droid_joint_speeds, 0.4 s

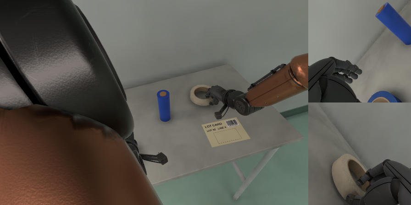R joints -5 78 -16 77 -8 -32 0, 682 -107 24, 37 6 -93, 92 14 37, 5, tips 13 27 104, 14 52 105, 5 37 57, -8 34 50. L joints 3 47 -19 121 -12 -47 -5, 529 251 108, 32 1 -95, -95 -2 -32, 67, tips 13 1 105, 17 -79 105, 3 -79 105, -11 -80 102. Torso joints 230. Camera 206 206 599, 69 -10 -72, -25 -96 -10

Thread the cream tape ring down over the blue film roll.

[-0.09, -0.26, -0.01, 0.20, 0.01, 0.08, -0.01, 1.00, 0.002, 0.000, -0.002, 0.000, 0.000, 0.000, 0.000, 0.003, -0.009, 0.000, 0.003, -0.009, 0.34, 0.25, -0.04, 0.08, -0.19, -0.58, 0.04, 0.16, 0.000, 0.000, 0.000, 0.000, 0.000, 0.000, 0.000, 0.000, 0.000, 0.000, 0.000, 0.000, 0.000]
